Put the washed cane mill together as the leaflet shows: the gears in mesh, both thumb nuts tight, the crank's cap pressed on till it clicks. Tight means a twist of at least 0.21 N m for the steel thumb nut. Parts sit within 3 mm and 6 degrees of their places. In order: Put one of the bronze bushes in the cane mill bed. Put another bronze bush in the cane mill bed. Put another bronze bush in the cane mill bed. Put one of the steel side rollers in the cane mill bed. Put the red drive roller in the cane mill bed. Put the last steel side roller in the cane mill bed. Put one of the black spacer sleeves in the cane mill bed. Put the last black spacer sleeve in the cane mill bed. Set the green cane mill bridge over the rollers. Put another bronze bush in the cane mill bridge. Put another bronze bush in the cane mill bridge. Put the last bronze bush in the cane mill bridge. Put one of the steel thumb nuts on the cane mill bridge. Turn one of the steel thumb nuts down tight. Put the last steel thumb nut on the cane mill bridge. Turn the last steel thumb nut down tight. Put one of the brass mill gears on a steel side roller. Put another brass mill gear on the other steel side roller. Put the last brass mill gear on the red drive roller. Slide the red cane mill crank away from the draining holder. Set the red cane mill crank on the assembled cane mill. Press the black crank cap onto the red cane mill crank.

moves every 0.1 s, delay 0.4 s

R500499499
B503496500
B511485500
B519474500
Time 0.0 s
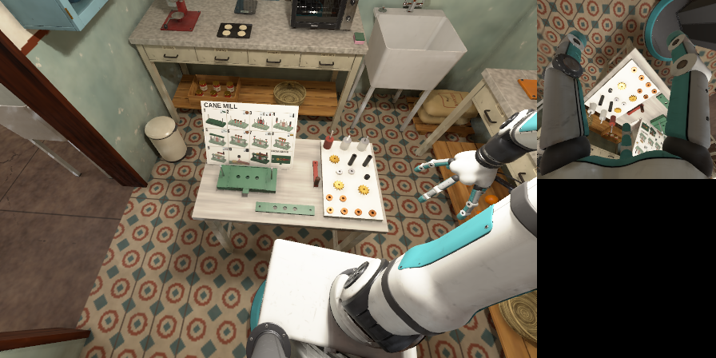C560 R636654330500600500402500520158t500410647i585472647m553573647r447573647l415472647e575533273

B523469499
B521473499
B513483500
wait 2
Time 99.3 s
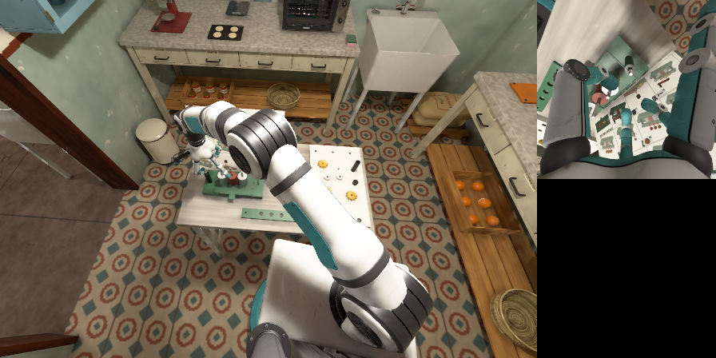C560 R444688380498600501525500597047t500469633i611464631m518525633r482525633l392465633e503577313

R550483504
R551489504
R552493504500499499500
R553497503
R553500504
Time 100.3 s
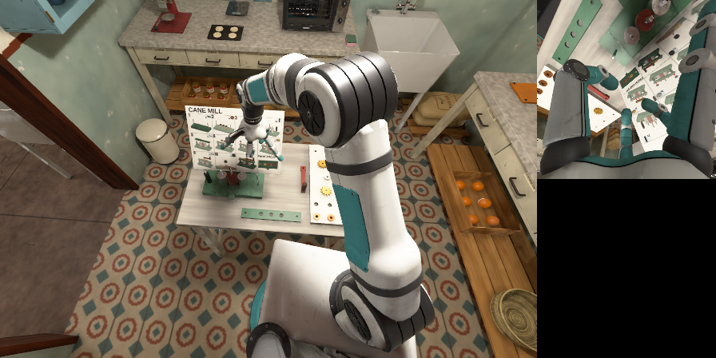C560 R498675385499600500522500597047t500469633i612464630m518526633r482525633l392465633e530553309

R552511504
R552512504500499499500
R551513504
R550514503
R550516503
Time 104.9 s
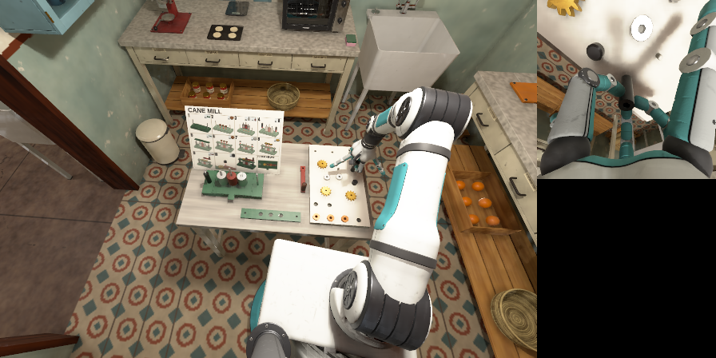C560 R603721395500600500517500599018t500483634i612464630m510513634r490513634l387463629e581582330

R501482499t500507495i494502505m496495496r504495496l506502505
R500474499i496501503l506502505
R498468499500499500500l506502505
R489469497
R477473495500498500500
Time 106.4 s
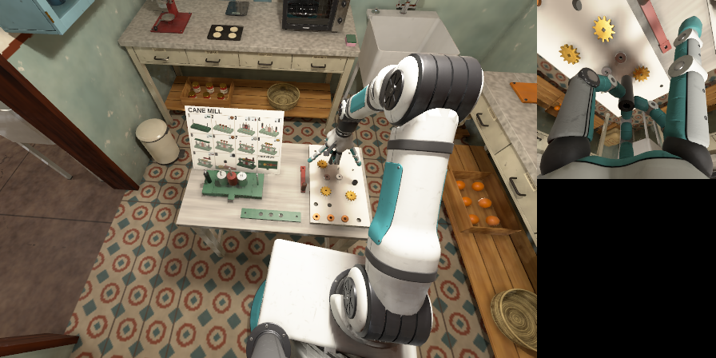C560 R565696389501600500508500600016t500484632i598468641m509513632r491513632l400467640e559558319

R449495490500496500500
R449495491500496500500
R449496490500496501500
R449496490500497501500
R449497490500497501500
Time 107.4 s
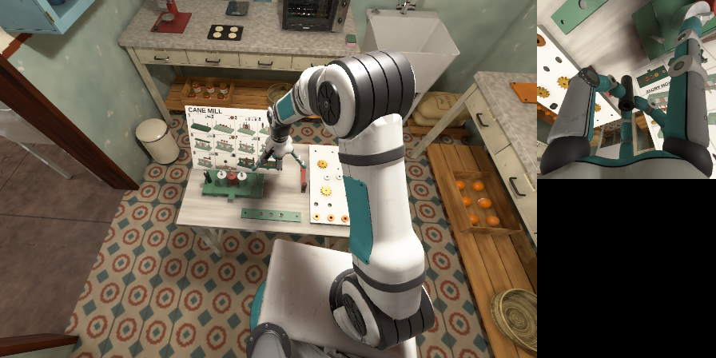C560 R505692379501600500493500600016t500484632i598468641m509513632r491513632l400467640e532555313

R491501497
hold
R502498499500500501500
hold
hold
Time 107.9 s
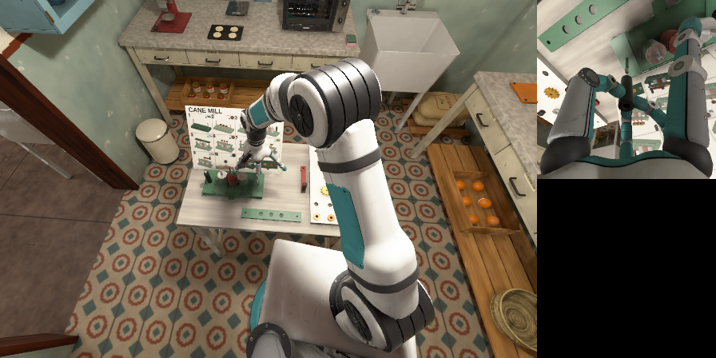C560 R492692377501600500491500600016t500484632i598468641m509513632r491513632l400467640e525558312

hold
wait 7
R500502495
R499504492
R499504494
R500503497
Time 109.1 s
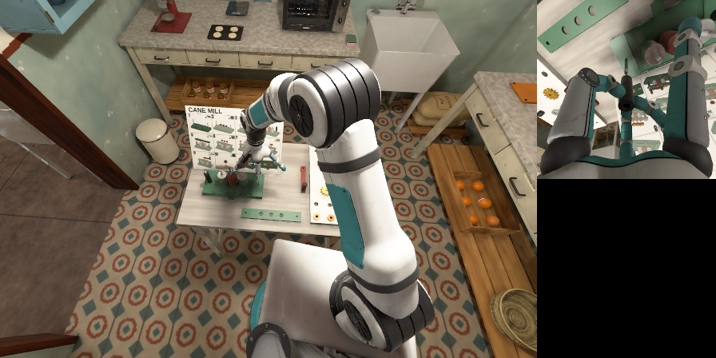C560 R492692377500600500491500600016t500484632i598468641m509513632r491513632l400467640e525557312

R500503499
R501503499
R501503499
R501504498
R501503498
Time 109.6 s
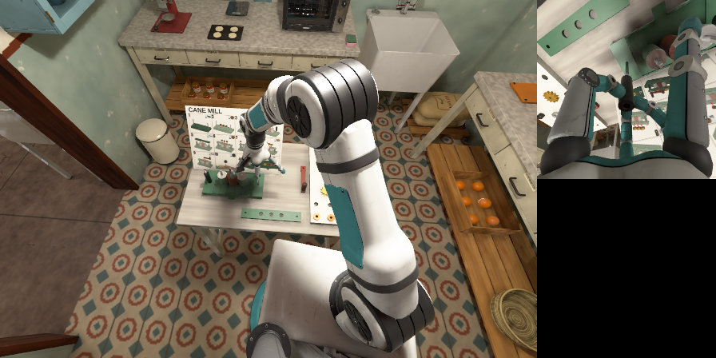C560 R492695375500600500491500600016t500484632i598468641m509513632r491513632l400467640e524558312

hold
hold
hold
R501506499
R500515499
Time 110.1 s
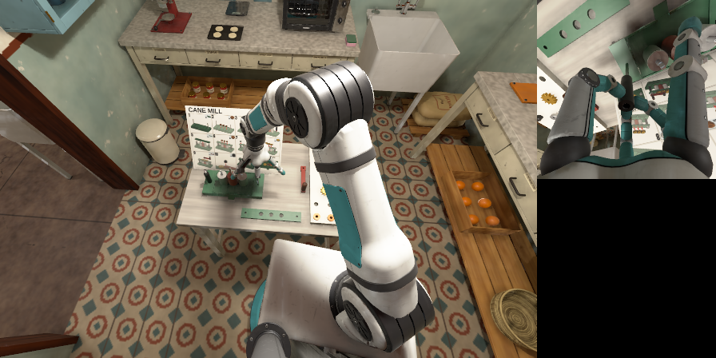C560 R492697375500600500491500600016t500484632i598468641m509513632r491513632l400467640e524559313

R500522499
R501527499
R501529499
R501527499
R501521498
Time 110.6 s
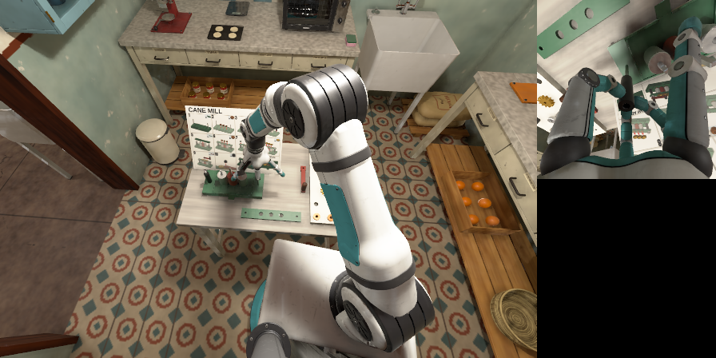C560 R492705375500600500491500600016t500484632i598468641m509513632r491513632l400467640e522563316

R501515498
R501510499
R502507499
hold
R501500498
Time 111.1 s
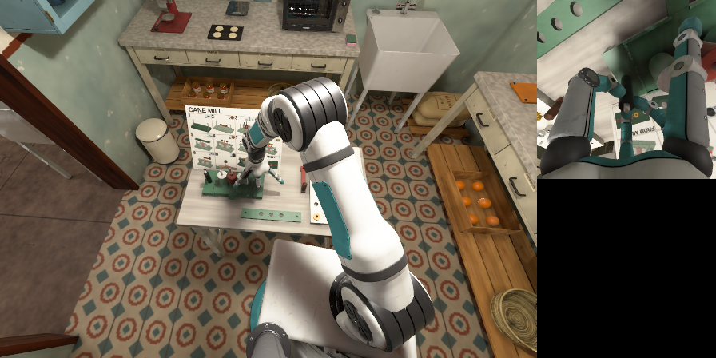C560 R492717375500600500491500600016t500484632i598468641m509513632r491513632l400467640e520572321

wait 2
Rt500505497m498496497r503496497l501500501
R501498499t500502499i501500500m499499499r501499499l501500500
Rt500499500m500501500r500501500l500501500
Rl499500499
Rt500499500m500501500r499500500l497499498
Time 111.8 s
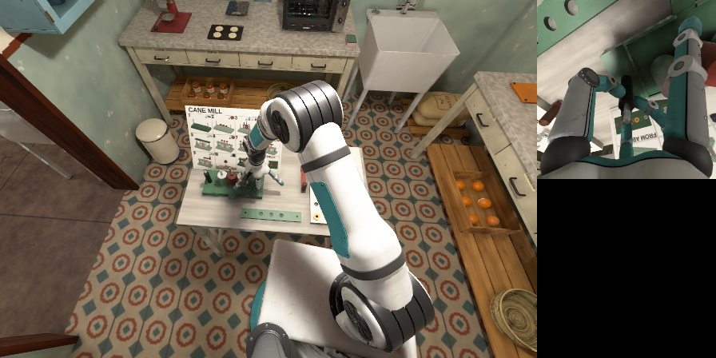C560 R492719375500600500491500600016t500484632i598468641m509513632r491513632l400467640e519573322

Rt500499500i499500501r499501500
Rt500497499m502502499r498502499
R501497499t500493499i504499497m504506499r496506499l495498496
R501492499t500490500i507498494m506508500r494508500l492497494
R501485499t500489501i509497493m507509501r493509501l493498495
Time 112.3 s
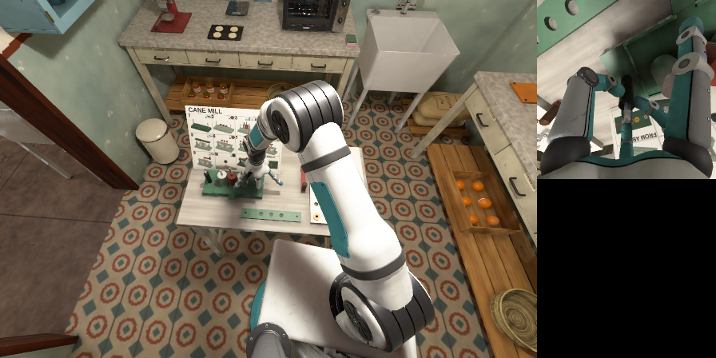C560 R492719375500600500491500600020t500482633i599468641m511515633r490514633l402468641e519573322

R502475499t500489504m507509504r493510504l489496490
R504466499t500493504i512496490m505507505r494507505l492498493
R509464498500502500500i508498493
R514466496500504500500i504499496l496499496
R518477486500505500500i503499497
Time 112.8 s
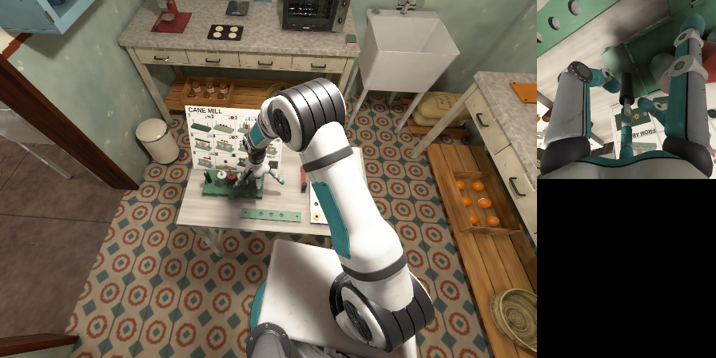C560 R492714375500600500491500600042t500470633i603467638m517523633r484523633l395466636e521569319

R520491475500506500500i504499496
R519505465499506500500i502499498
R517514460499505500500i504499496
R514522459500504499500
R511527460500503499500
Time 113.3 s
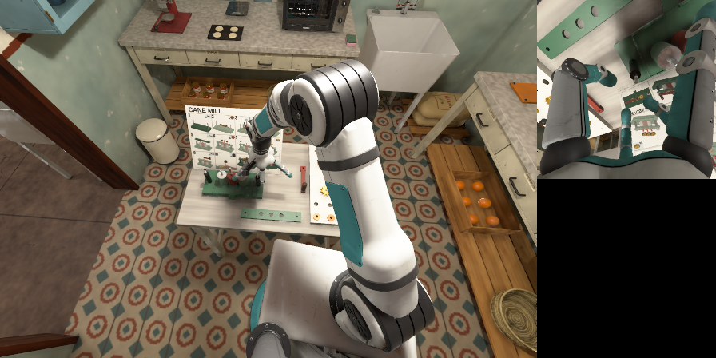C560 R498699371500600501497499600055t500465637i609465632m521528637r479528637l388464629e527556311

R508532464500503500500
R507536469500503500500
R506536477
R504533485
R502526491
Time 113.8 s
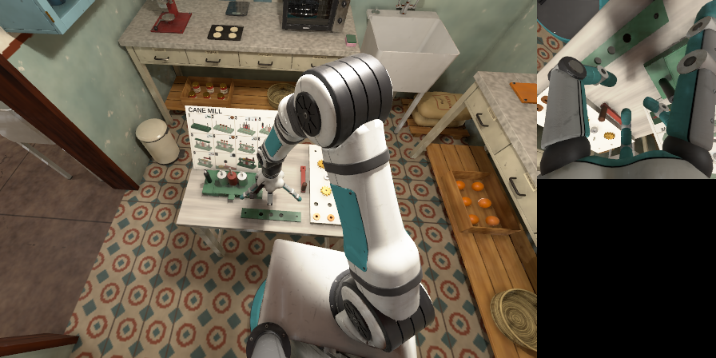C560 R506710350501600500505500600055t500465636i610465632m521528637r479528637l387464629e525556311

R501517496
R501507498
R501501499
hold
hold
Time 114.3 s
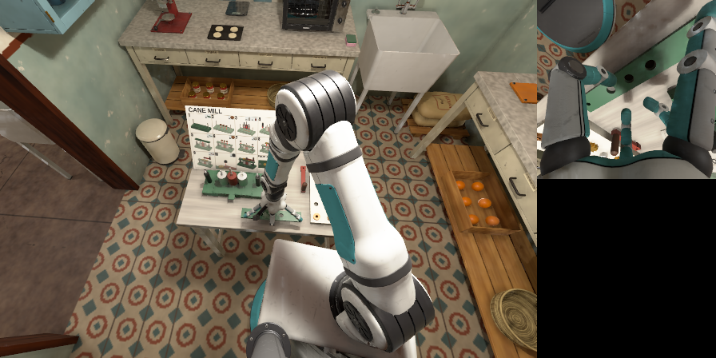C560 R508728341501600500507500600055t500465637i610465632m521528637r479528637l387464629e520567318

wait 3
R501505499500501501500
R501512500
R501515500
R501514500
R501511499
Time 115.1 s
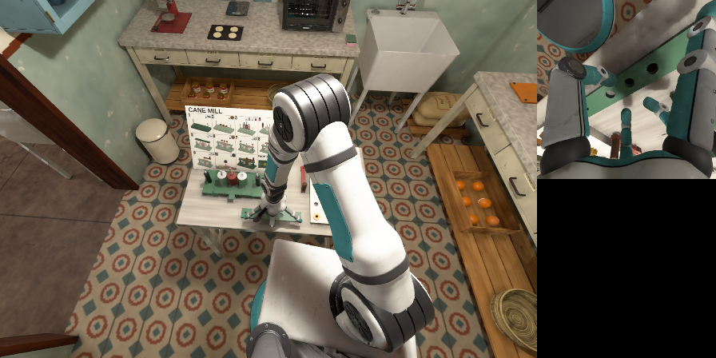C560 R508730341500600500508500600055t500465636i610465632m521528637r479528637l387464629e520569319

R501507498
R500503499
hold
hold
R501501499t500503496i502499497m499498496r503498496
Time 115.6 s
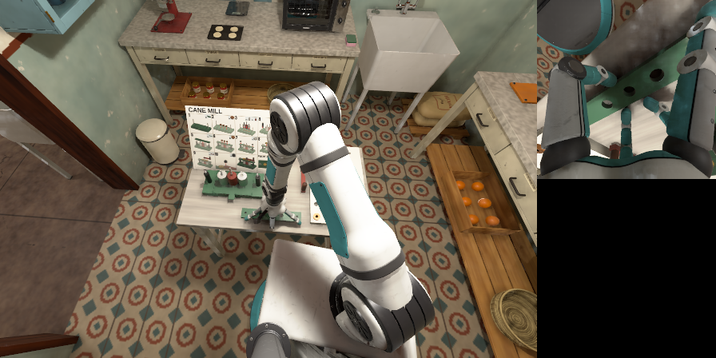C560 R508737341500600500508500600055t500465636i610465632m521528637r479528637l387464629e518575322

R501502499t500505496m498497496r503497496
R500502499m498497496r503497496
R500501499t500502500m497496499r503496499
R501501499t500497503m501500500r500501500
R501502499t500503501i503499498m498496498r502496498l501500501
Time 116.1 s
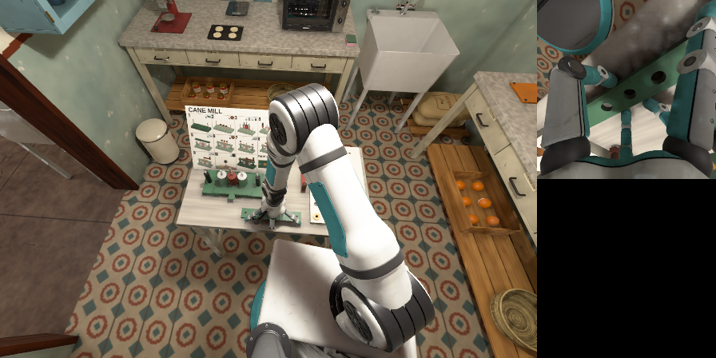C560 R508738341500600500508500600050t500467634i609465632m519526634r481526634l387464629e518576323

Rt500509497i499500500m495493495r505493495l503501503
Rt500513495i496501503m493490494r507489494l505502505
Ri494502505l506502505
Rt500513492i494502505m494488493r506488493l506502505
Ri494502505l506502505
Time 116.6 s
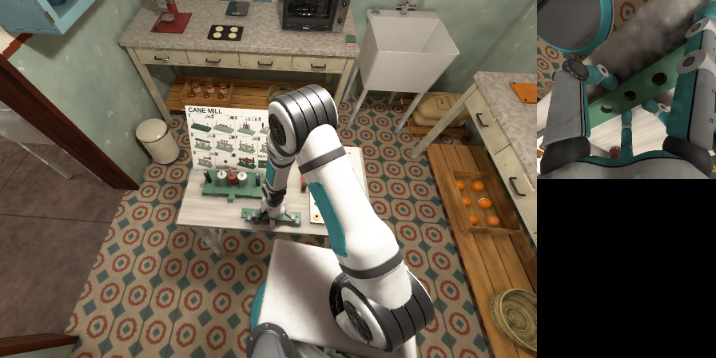C560 R508739341500600499508501600046t500469633i609465632m518525633r482525633l388464630e518576323

Ri494502505l506502505
R501500499
R501498499
R501495499
R501491499i494502505m495488493r504488493l506502505
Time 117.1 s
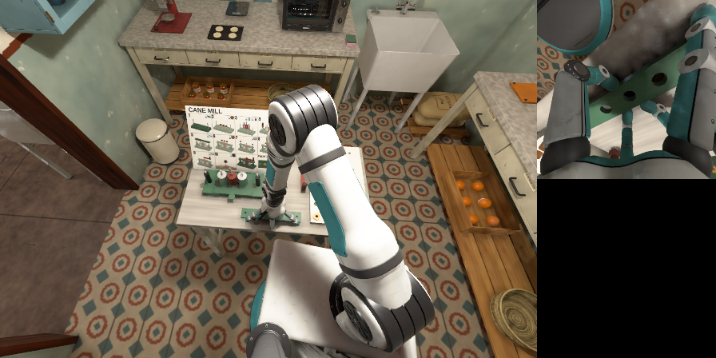C560 R508739341500600500508500600044t500469633i607465635m516525632r484525632l393465634e518576323

R500487500l506502504
R499480501l506502504
R497473502
R492463507m496487492r503487493l506503504
R486458512
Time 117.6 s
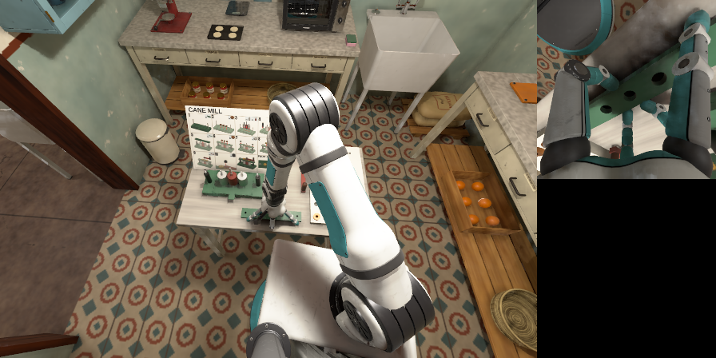C560 R508736341500600500508500600044t500470633i602466639m516525633r484525632l397466638e519574322

R481459515l506503504
R479463518
R476465520
R475467521500500500500m497487492r502486493
R474469522
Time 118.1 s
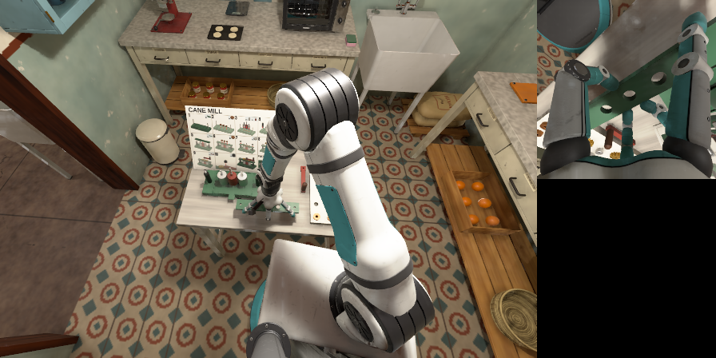C560 R502718346500600500508500600044t500470633i601466639m516525633r484525632l402467641e521561313

R472471524
R471473524
R471476525
R470479526
R469483526m498486493r501486494
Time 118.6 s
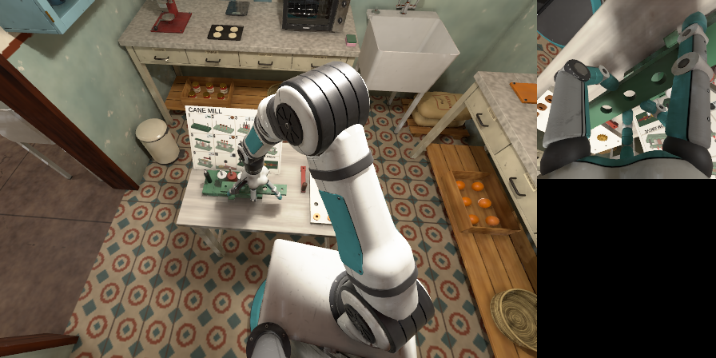C560 R487701359500600500508500600044t500470633i601466639m516525633r484525633l403467641e520557308

R471491524
R476499520
R485506512
R494508505
R499504501t500514491r500486493
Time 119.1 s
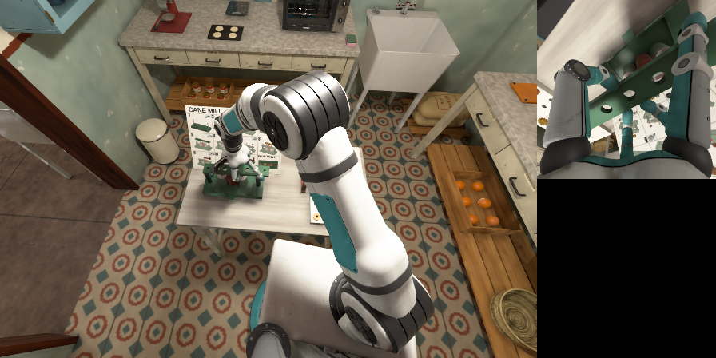C560 R470693374501600500508500600044t500469633i601466639m516525633r484525633l404467641e515563311

hold
hold
hold
Rm499486492r499486493
hold
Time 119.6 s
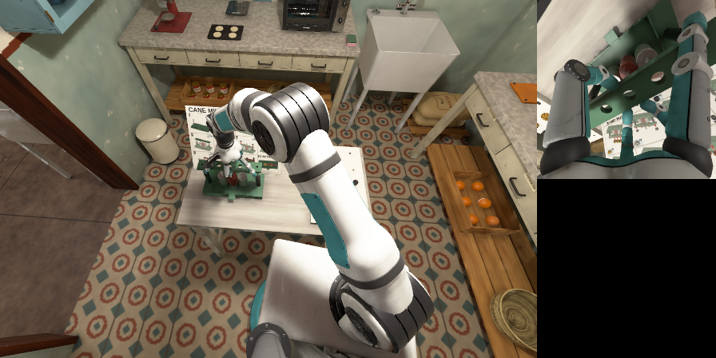C560 R466697378500600500508500600044t500469633i601466639m516525633r484525633l404467641e512569314

hold
R501500498502500502500
R501505498503500503500m500486492r498485493
R501512499
R501517499501500501500
R501516499
R501511499
R501506498r497485494
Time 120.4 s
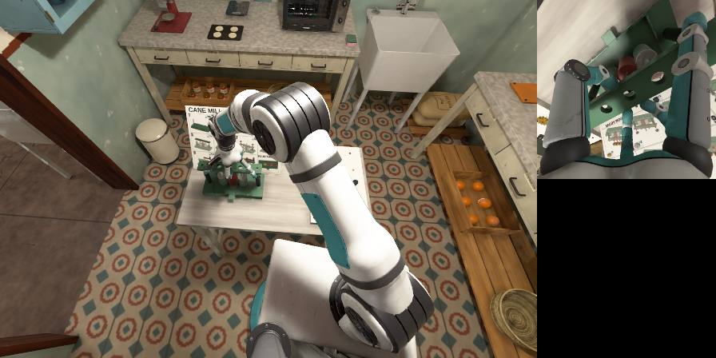C560 R466701378498600502508498600044t500469633i601466639m516524633r484525633l404467641e512570314

R501503498
R501500499
hold
Rm501486492
hold
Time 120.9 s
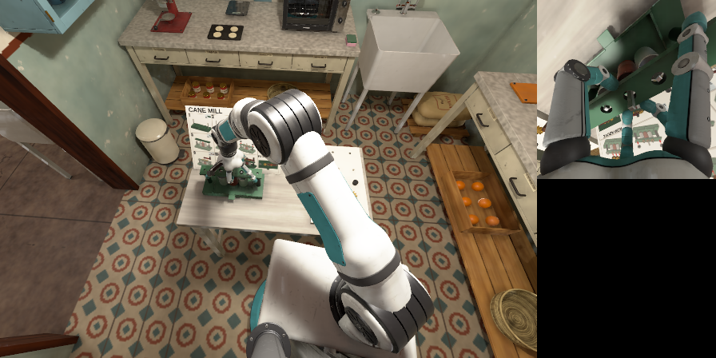C560 R466708377498600503508497600044t500469633i601466639m516524633r484525633l404467641e510574316

R501497498
R501502498r496485493
R501507499
R501508499
R501505499m502486493r496485494
hold
R501497498t500513492
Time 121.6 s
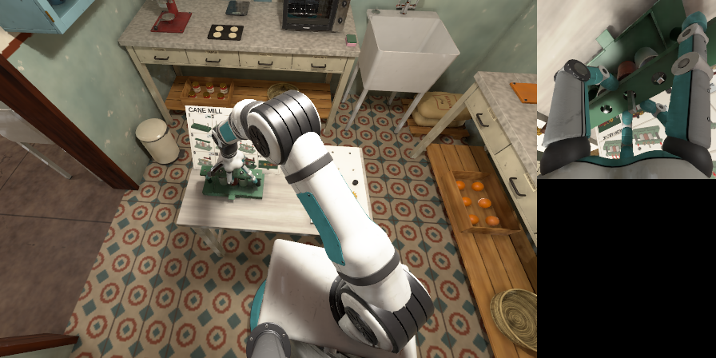C560 R466710377498600503508497600044t500469633i601466639m516524633r483525633l404467641e510576317

hold
hold
Rm500488494r499488495
R501499499t500506497i499501501m500495498r500495498l501501501
Rt500500501i500499500m501500500r500499500l500499500
Rt500499501i499500500r499500500l501500500
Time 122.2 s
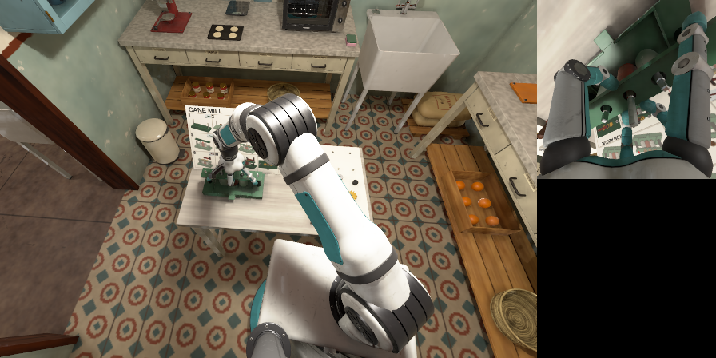C560 R466713378498600503508497600044t500469633i601466639m517524633r483525633l404467641e509577318

Rt500499501i500501500m501501500r499501500l501501500
Rt500499502i501500499l500501500
R501499499t500499502i500501501m501502499r498502499l500501500
R501497499t500492507i504500498m505505505r495505505l496500498
R501491499t500495505i509499493m506506507r494506507l491499495
R501484499i509499493m504504506r496504506l486498491
R502473498t500499501i510498492m501501502r499501502l488498491
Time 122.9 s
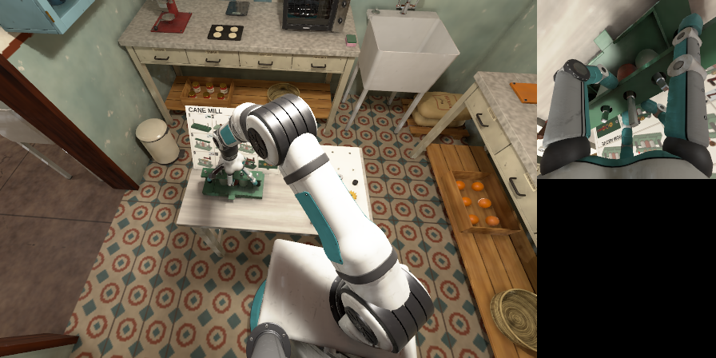C560 R466713378497600503508497600049t500467636i599466640m518526634r482526633l404466641e509577318

R504464498t500501499i507498494
R510457499500501500500
R518454499499503500500t500501498l497499497
R528458498499504500500t500499500i501500499r500499500l497499497
R537466497499505499500t500499500
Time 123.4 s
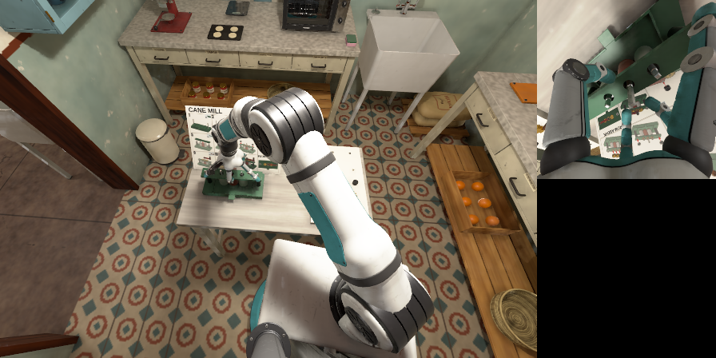C560 R467700378497600503508497600061t500462640i611464631m522531640r477532640l390464632e512570314

R543477495499506499500l497499497
R548486492500507500500
R550495490500508500500
R550501489499507499500
R549506488499507499500
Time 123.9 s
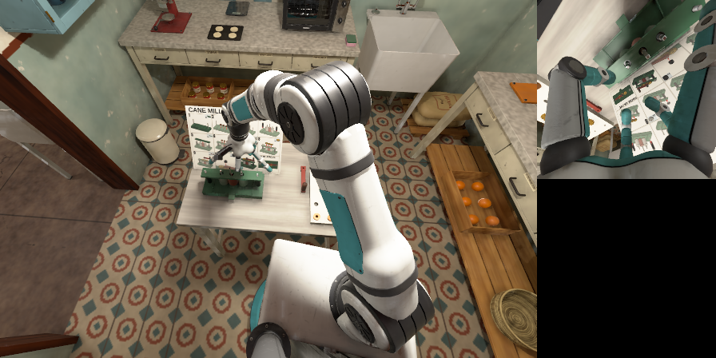C560 R486682376498600502518498598061t500462640i612464630m522531640r477531640l389464631e524554307

R549509486499507499500
R548511485500507499500
R547514484500507499500
R546516483500507500500
R545517483500507500500
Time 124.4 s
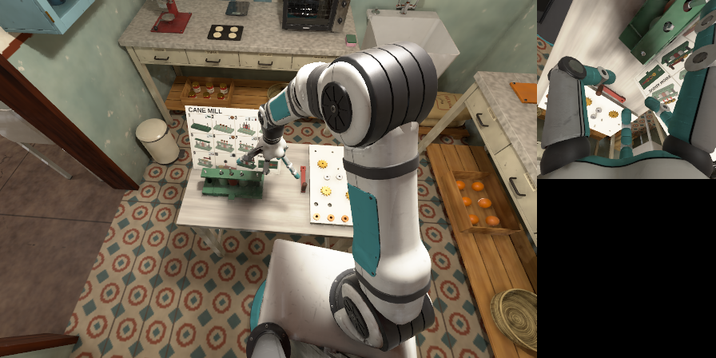C560 R513685370498600502531499595061t500462640i612464629m522531640r477531640l389464631e536547304

R544518482499506499500
R543519480499506499500
R542520479500506499500
R542521479500506499500
R541522479500506499500
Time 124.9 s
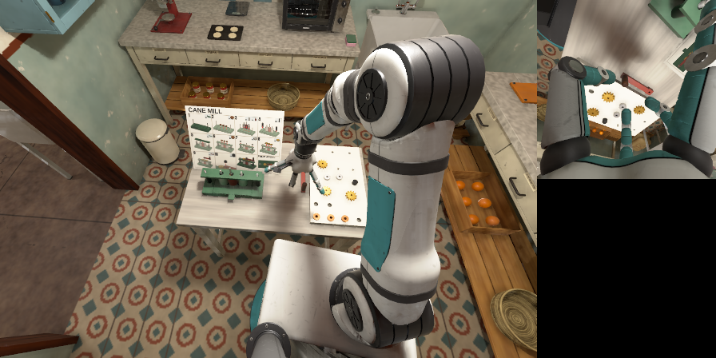C560 R538695361499600501543500590061t500462640i612464629m522531640r477531640l389464631e546546306

R541523478500506499500
R540523477500506500500
R538524476500506500500
R537525476500506499500
R536525476500506499500
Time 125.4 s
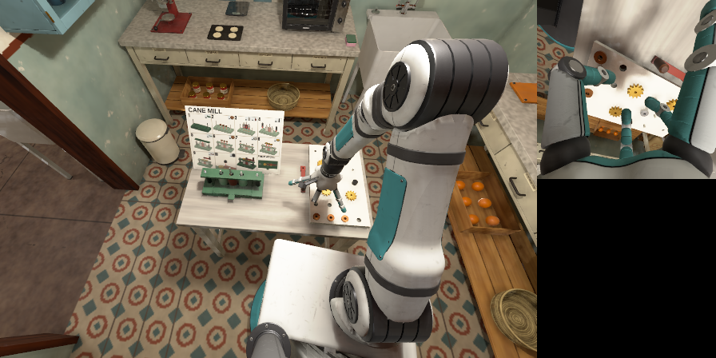C560 R558706351499600501553500585061t500462640i612464629m522531640r477531640l389464631e557550311

R532524477500505499500
R527523479500504499500
R519519485
R511513491500501500500
R505506496
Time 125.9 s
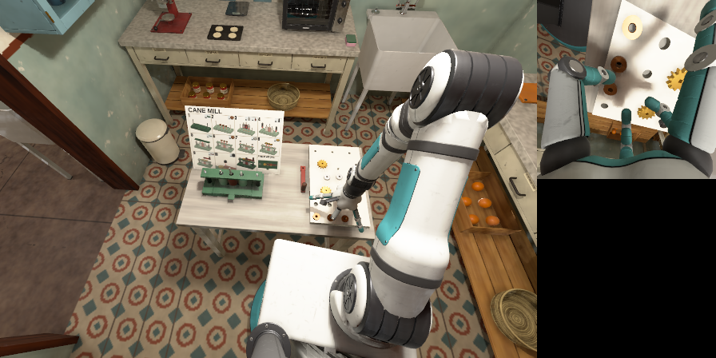C560 R578721338500600500562500579061t500462640i612464629m522531640r477531640l389464631e572558317

hold
hold
hold
hold
hold
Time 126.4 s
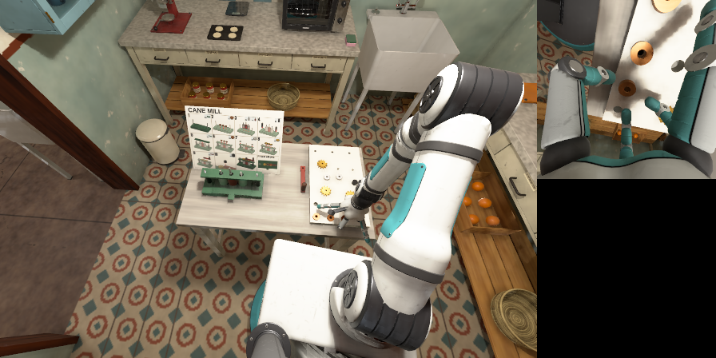C560 R584727334500600500564500577061t500462640i612464629m522531640r477531640l389464631e579564320

R500507500t500504496m498497496r502497496l498500498
R500515500t500505494m497496494r503496494
R500515499m497496494r503496494
R500511499t500502497m497496496r503496496l498499498
R500505499500500500500m497496498r503496498
